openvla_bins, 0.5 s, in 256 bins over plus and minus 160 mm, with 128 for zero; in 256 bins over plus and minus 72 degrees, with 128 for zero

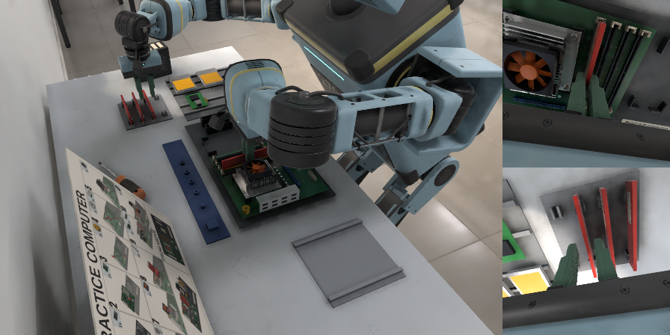R -312 -221 1263, 2 75 67, -92 28 -29, 22. L -6 -32 1033, 2 74 67, -41 -60 68, 5. Base. Camera 732, -2 -75 -66

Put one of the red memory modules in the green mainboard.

128 128 128 128 128 128 52 128 130 130 128 129 128 10 128 128 128
